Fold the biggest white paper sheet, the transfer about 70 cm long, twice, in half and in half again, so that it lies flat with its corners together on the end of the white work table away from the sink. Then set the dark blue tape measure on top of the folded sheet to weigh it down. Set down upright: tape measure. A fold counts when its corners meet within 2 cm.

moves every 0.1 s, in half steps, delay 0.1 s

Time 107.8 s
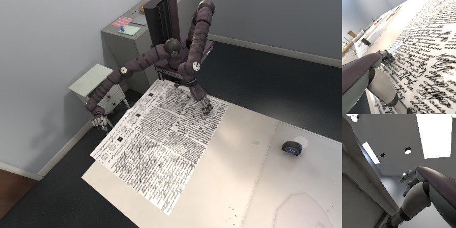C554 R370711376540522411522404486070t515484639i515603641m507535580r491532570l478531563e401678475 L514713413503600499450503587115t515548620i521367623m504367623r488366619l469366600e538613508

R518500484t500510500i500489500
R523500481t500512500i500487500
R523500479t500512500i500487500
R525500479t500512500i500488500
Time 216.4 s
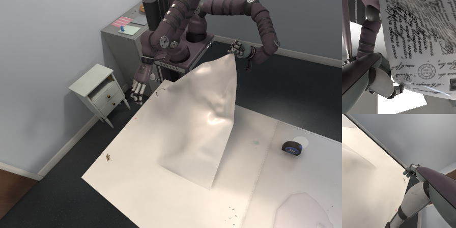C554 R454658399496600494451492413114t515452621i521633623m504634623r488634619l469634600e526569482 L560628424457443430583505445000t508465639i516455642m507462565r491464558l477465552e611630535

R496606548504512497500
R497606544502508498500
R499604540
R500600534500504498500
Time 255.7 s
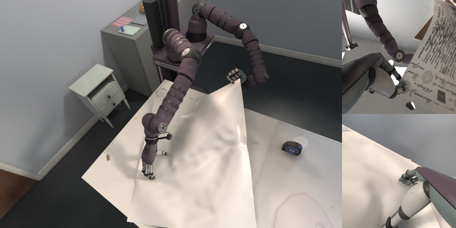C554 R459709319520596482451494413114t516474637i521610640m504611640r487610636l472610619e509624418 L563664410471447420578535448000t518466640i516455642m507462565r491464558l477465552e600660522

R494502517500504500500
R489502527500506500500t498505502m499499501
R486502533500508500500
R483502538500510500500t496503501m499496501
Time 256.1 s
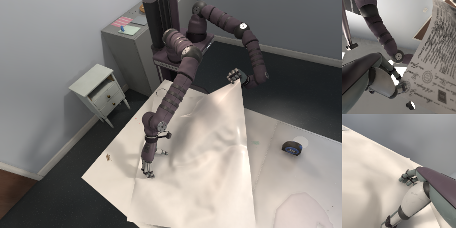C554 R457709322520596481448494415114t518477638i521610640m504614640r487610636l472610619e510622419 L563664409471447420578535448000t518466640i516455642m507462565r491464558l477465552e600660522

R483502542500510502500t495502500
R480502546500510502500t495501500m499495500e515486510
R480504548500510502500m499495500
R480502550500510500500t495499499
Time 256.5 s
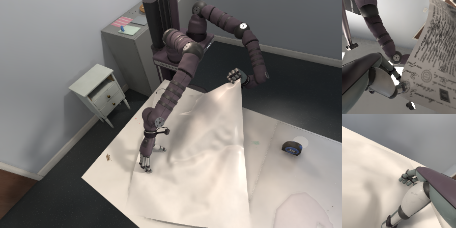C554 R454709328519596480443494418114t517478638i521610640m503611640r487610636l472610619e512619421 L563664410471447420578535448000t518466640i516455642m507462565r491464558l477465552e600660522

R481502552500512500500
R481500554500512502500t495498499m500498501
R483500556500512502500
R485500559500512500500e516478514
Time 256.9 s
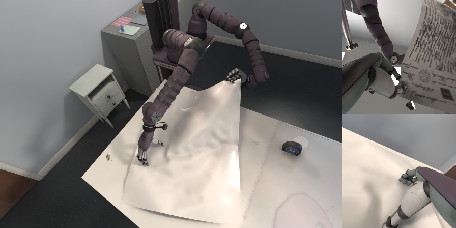C554 R451709336517596479437494422114t515477638i521610640m503609641r487610636l472610619e513615423 L563664410471447420578535448000t518466640i516455642m507462565r491464558l477465552e600661522

R487502559500514500500t496498499m500499500
R489502559500512500500t497498499
R490504561500512500500
R492504562500512502500t498498499m500501500
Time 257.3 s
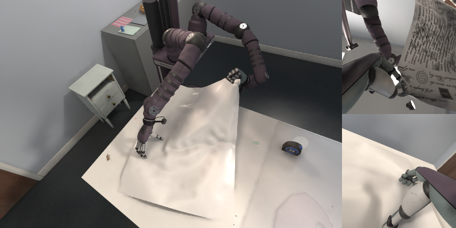C554 R449709346516596477431494427114t514476638i521610640m504608641r487610636l472610619e516610425 L563664410471447420578535448000t517465640i516455642m507462565r491464558l477465552e600660522

R494504562500514502500
R497502560500512500500
R497500558500512500500
R497498556500512500500
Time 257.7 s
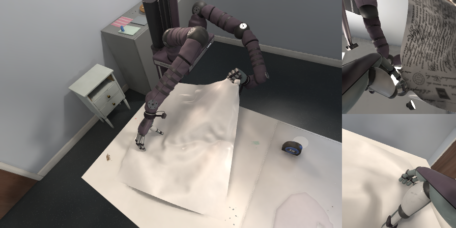C554 R448709356514596476426494433114t515475637i521610640m504610640r487610636l472610619e518606429 L563664410471447420578535448000t517465640i516455642m507462565r491464558l477465552e600660522

R499498554502510502500
R502498551500510500500e522494517
R502500549500510500500
R502500547500510500500
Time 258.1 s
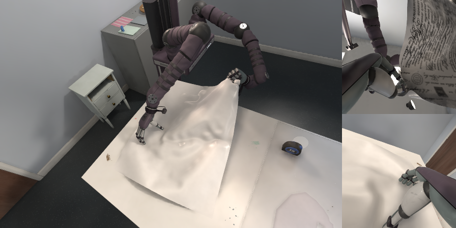C554 R447709364512596475421494439114t514475637i521610640m504609640r487611636l472610619e520603432 L563664410471447420578535448000t517465640i516455642m507462565r491464558l477465552e600660522

R503500545500508502500t499500499r500499500
R501500540500508502500m500501500
R502500534500506500500t499500500
R503500523t499499500
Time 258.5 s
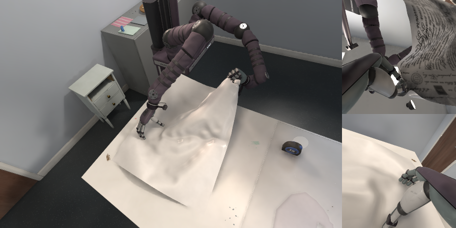C554 R447709372510596475417494444114t515476637i521610640m504610640r487610636l472610619e524602435 L563664410471447420578535448000t517465640i516455642m507462565r491464558l477465552e600661522

R502500514
Rm500499500
Rt498498498
Rt498497498
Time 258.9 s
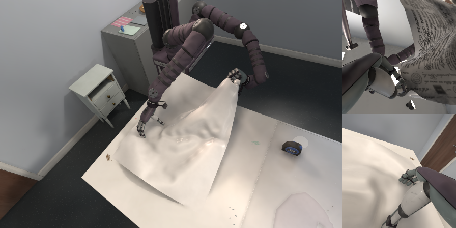C554 R447709373510596475417494444114t516477638i521610640m504610640r487610636l472610619e525601435 L563664410471447420578535448000t517465640i516455642m507462565r491464558l477465552e600661522

Rr501500500
Rt497498499
R500500502500500500500
Rt498499499m500498501r500499501
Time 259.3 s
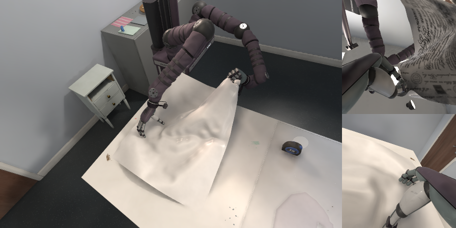C554 R448709373510596475417494444114t513474636i521610640m504610640r488610636l472610619e525602435 L563664410471447420578535448000t517465640i516455642m507462565r491464558l477465552e600661522

hold
hold
hold
hold
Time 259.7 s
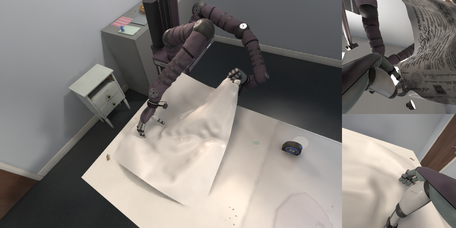C554 R447709373509596475417493444114t512473635i521610640m504610640r488610636l472610619e525602435 L563664410471447420578535448000t517465640i516455642m507462565r491464558l477465552e600661522

Rm499498500r499500500
hold
R501496504t500501501r499501499
R501480504
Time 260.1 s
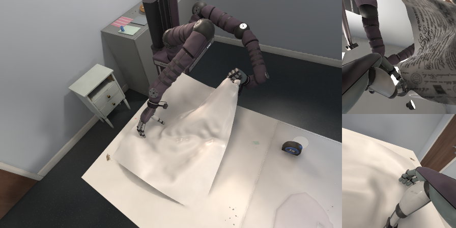C554 R447709373509596475417493444114t512473635i521610640m504610640r487610636l472610619e525602435 L563664410471447420578535448000t517465640i516455642m507462565r491464558l477465552e600661522

R502458502m500498501
R500438502500498500500t502501501
R498426502500496500500t502501501m500501500
R491418505502490498500t501501501r501500500
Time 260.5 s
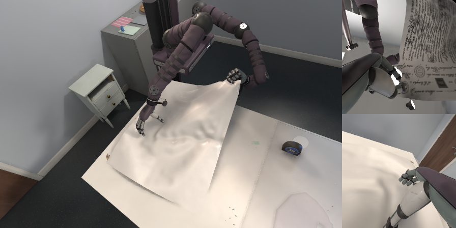C554 R448700373510596475418494443114t514474637i521610640m504608641r487611636l472610619e522593440 L563664410471447420578535448000t517465640i516455642m507462565r491464558l477465552e600661522

R483412508502484498500t501501500
R468410512502480496500t501501500
R456410515502478496500e461454523
R443414519502478496500
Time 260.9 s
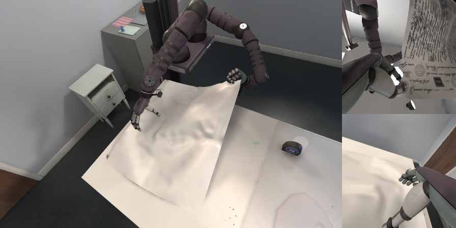C554 R444687374513596477423496436114t515476637i521610640m503609641r488611636l472610619e518585445 L563664410471447420578535448000t517465640i516455642m507462565r491464558l477465552e600661522

R435420522502480498500
R428428525502480498500
R427436523502482498500t501500500
R429446523500484498500
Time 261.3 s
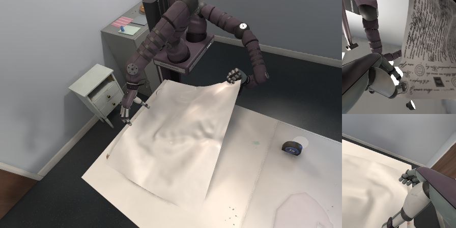C554 R433673378517597481432498427114t515476637i521610640m503609641r488611636l472610619e509578448 L563664410471447420578535448000t517465640i516455642m507462565r491464558l477465552e600660522

R437456520500488498500t501499500
R460470517500492498500t499500500e466492500
R481484510t500500501
Rt499500500
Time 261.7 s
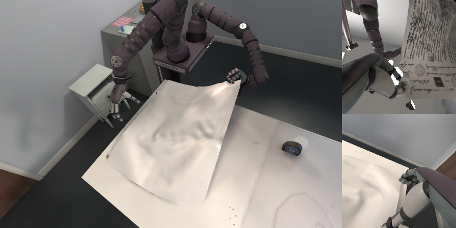C554 R424666381520596483438499422114t515475637i521610640m503609641r488611636l472610619e498574449 L563664410471447420578535448000t517465640i516455642m507462565r491464558l477465552e600660522

hold
hold
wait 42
L503506506501500504500
L507514511505500509500
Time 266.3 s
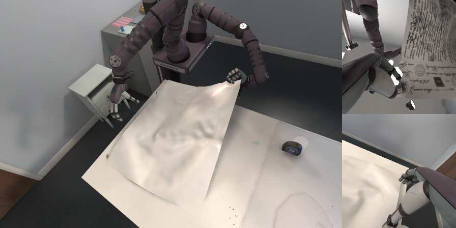C554 R423666381520596483438499422114t515475637i521610640m503609641r488611636l472610619e498574449 L563664410471447420578535448000t517465640i516456642m507462565r491464558l477465552e600660522

L510524515509500511500
L512528518510500513500
L512532518512500516500
L514534518512500520500
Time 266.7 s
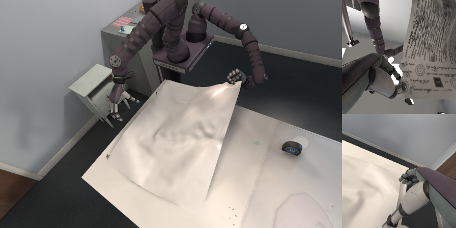C554 R423666381520596483438499422114t515475637i521610640m503609641r488611636l472610619e498574449 L565668411474449418576542450000t517465640i516456642m507462565r491464558l477465552e601663524

L514536518514500520500
L514540518513500522500
L514540518513500522500
L512542518515500522500
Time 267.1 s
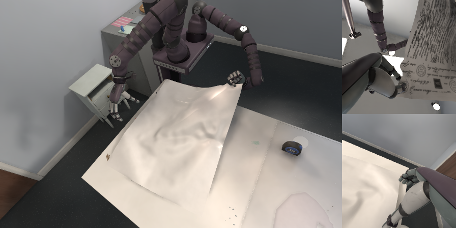C554 R423666381520596483438499422114t515475637i521610640m503609641r488611636l472610619e498574449 L568675414480453414570555454000t517465640i516455642m507462565r491464558l477465552e603669528

L512544516515500524500
L508544515515500524500
L506546515515500524500
L503546512517500524500
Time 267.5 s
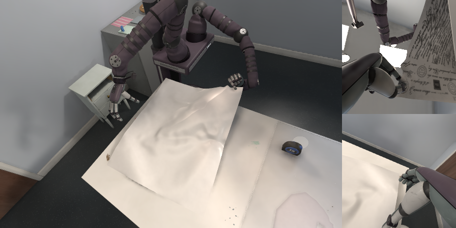C554 R423666381520596483438499422114t515475637i521610640m503609641r488611636l472610619e498574449 L571684416487460409560570461000t518465640i516455642m507462565r491464558l477465552e603676533

L503546512517500524500e496524514
L501544512515500524500
L503542510515498522500e495516505
L501544510515498522500e496516503
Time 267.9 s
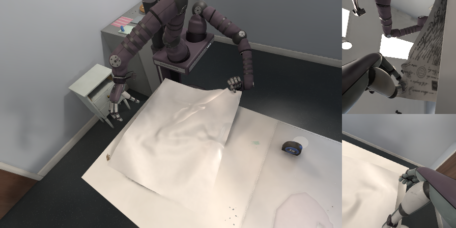C554 R423666381520596483438499422114t515475637i521610640m503609641r488611636l472610619e498574449 L571692417492467406550580467000t518464640i516455642m507462565r491464558l477465552e603680535

L501540508514500520500
L499536508514500520500
L499532506512500518500
L499530506512500518500e494514503
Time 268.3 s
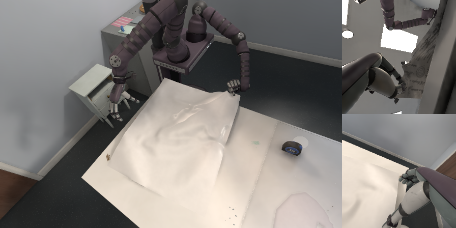C554 R423666381520596483438499422114t515475637i521610640m503609641r488611636l472610619e498574449 L572701418496476403538589476000t518464640i516455642m507462565r491464558l477465552e602684536

L499528506510500515500
L498524504508498513500e495504495
hold
L500506502
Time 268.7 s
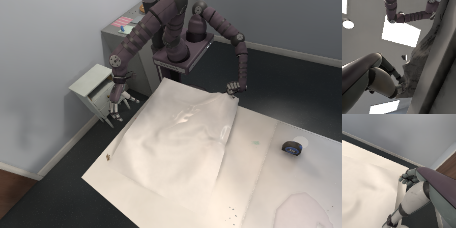C554 R423666381520596483438499422114t515475637i521610640m503609641r488611636l472610619e498574449 L572706419498481402529594482000t518464640i516455642m507462565r491464558l477465552e601685536

hold
hold
hold
hold
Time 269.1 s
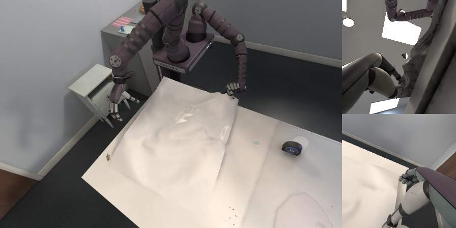C554 R423666381520596483438499422114t515475637i521610640m503609641r488611636l472610619e498574449 L572707419499482402529594482000t518464640i516455642m507462565r491464558l477465552e601685536

hold
hold
hold
hold
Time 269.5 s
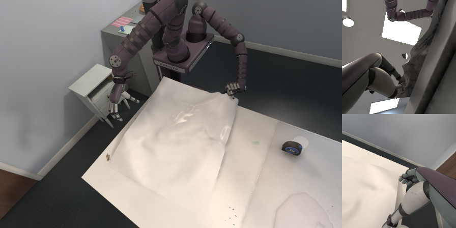C554 R423666381520596483438499422114t515475637i521610640m503609641r488611636l472610619e498574449 L572707419499482402529594482000t518464640i516455642m507462565r491464558l477465552e601685536

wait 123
Rt500498499i500503498m501502499
Rt500491496i500511494m501508496r500504498l500503498
Rt500483489i500518488m500516490r500510494l499508495
Rt500481486i500517488m500520486r500517489l499513491
Rt500486488i500513489m500513489r500518487l497522483
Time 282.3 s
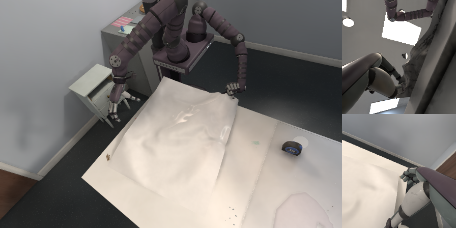C554 R423666381520596483438499422114t515459627i521626629m504625631r488621629l472615616e498574449 L572707419499482402529594482000t518464640i516455642m507462565r491464558l477465552e601685536

Rt500493493m500509492
Rr500507494
Rl499504495
R504498502l500502498
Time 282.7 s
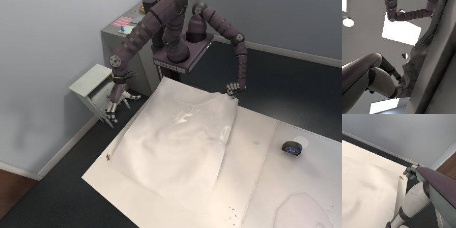C554 R423666381520596483438499422114t515452620i521633623m504633623r488634619l469632602e498574449 L572707419499482402529594482000t518464640i516455642m507462565r491464558l477465552e601685536

R525498497500498500500
R552500490
R578502485500496502500
R595506481500494502500
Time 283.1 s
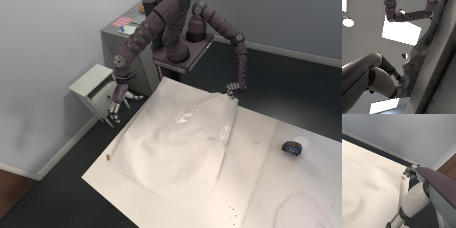C554 R431666379520597483438499421114t515452620i521633623m504634623r488634619l469634600e504575450 L572707419499482402529594482000t518464640i516455642m507462565r491464558l477465552e601685536

R605508481500492502500
R607512481502492502500e581520516
R609516481502492502500 L498498504500502500500
R609522479502490502500
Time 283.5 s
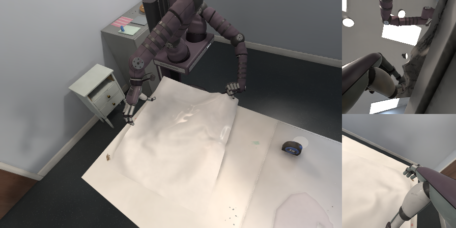C554 R447668376519597484442498419114t515452620i521633623m504634623r488634619l469634600e514576453 L572707419499482402529594482000t518464640i516455642m507462565r491464558l477465552e601685536

R607528479500490500500e565528516
R601532480500490500500
R591536483502490502500
R580538486502490502500 L500496502
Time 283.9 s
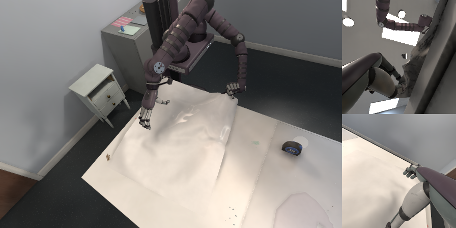C554 R466674371519597486447498415114t515452620i521633623m504634623r488634619l469634600e526581456 L572707419498482402529594482000t518464640i516455642m507462565r491464558l477465552e601685536

R566542490500490502500
R553546492500490502500
R537546494500492502500
R525548497502492502500e500514482
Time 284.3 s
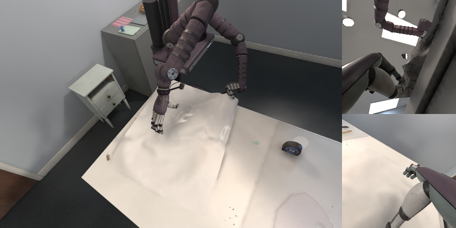C554 R478683369518598488452498412114t515452620i521633623m504634623r488634619l469634600e531584456 L572707419498482402529594482000t518464640i516455642m507462565r491464558l477465552e601685536

R512552497
R504560500
R502568502e486520464
R500572504
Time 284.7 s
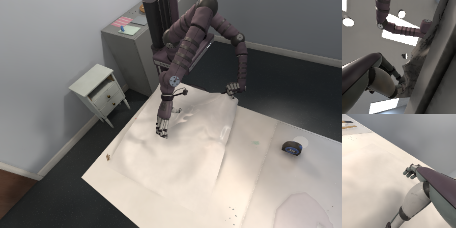C554 R480692368518598489454498411114t515452620i521633623m504634623r488634619l469634600e530586453 L572707419498482402529594482000t518464640i516455642m507462565r491464558l477465552e601685536

R500570504
R498560504498500500500
R497538506
R498516504
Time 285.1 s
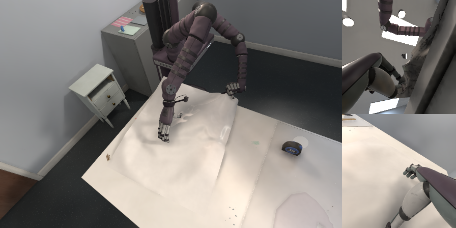C554 R480704369518598489454498411114t515452620i521633623m504634623r488634619l469634600e528591446 L572707419498482402529594482000t518464640i516455642m507462565r491464558l477465552e601685536

hold
hold
R500502504
R502508502
R502514502
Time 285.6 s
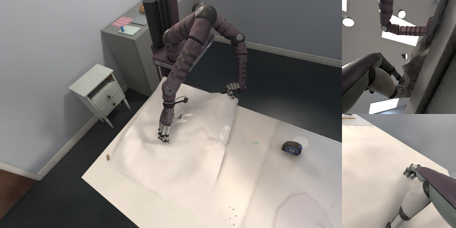C554 R480706369518598489454498411114t515452620i521633623m504634623r488634619l469634600e529593445 L572707419498482402529594482000t518464640i516455642m507462565r491464558l477465552e601685536

R504516500
R502518500498500500500
R502518502
R500520502498500502500
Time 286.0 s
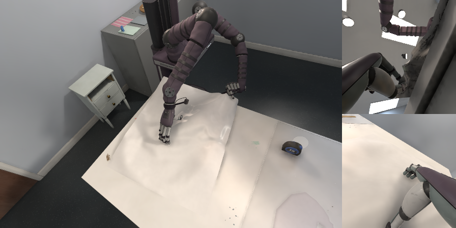C554 R481709368518598488455498411114t515452620i521633623m504634623r488634619l469634600e530596443 L572707419498482402529594482000t518464640i516455642m507462565r491464558l477465552e601685536

R502518500
R502516500
R502512500
R502506502498500500500 L504498502500500502500
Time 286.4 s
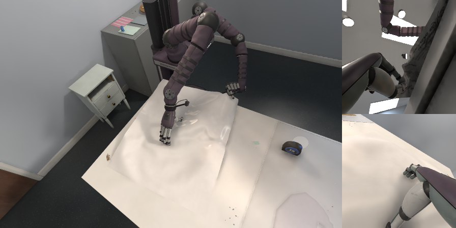C554 R481712368517598488455497411114t515452620i521633623m504634623r488634619l469634600e531598442 L572707419498482402529594482000t518464640i516455642m507462565r491464558l477465552e601685536

L509498505502500502500
Rt501500500m500500501 L513498506501500504500
R500500502 L515498506503500504500
L515498506
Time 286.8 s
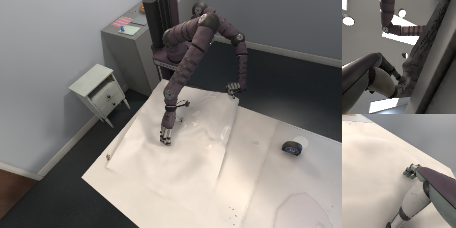C554 R481713368517598487455496411114t515452620i521633623m504634623r488634619l469634600e532599441 L573707419498482402528595483000t518464640i516455642m507462565r491464558l477465552e601685537

Rm500499501 L517498506503498504500
L515498506
L513498506
L507496505502500502500
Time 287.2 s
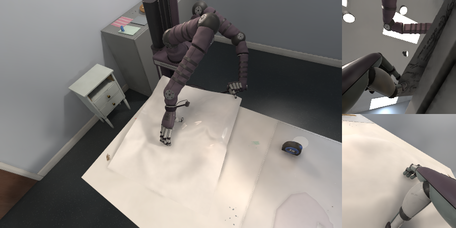C554 R481713368517598487455496411114t516451620i521633623m504634623r488634619l469634600e532600441 L576707419499484401525596485000t518464640i516455642m507462565r491464558l477465552e603684538

hold
Rt499501501m499499501
hold
Rt498501501
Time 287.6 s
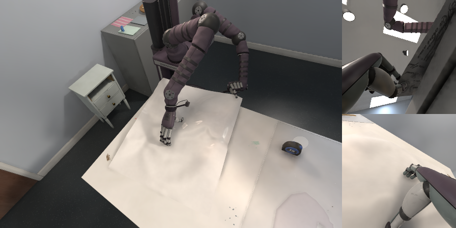C554 R481713368517598487454496411114t516452620i521633623m504634623r488634619l469634600e532600441 L577707420499485401524596485000t518464640i516455642m507462565r491464558l477465552e603684539

hold
hold
hold
Rm500498501
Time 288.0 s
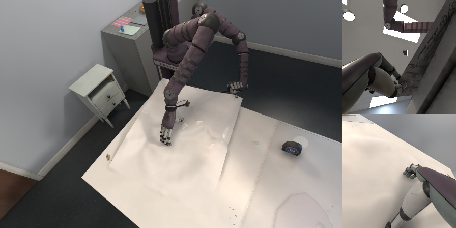C554 R481713368517598487455496411114t516452620i521633623m504634623r488634619l469634600e532600441 L577707420499485401524596485000t518464640i516455642m507462565r491464558l477465552e603684539

Rt498501500
hold
Rt498501501
Rt498501501
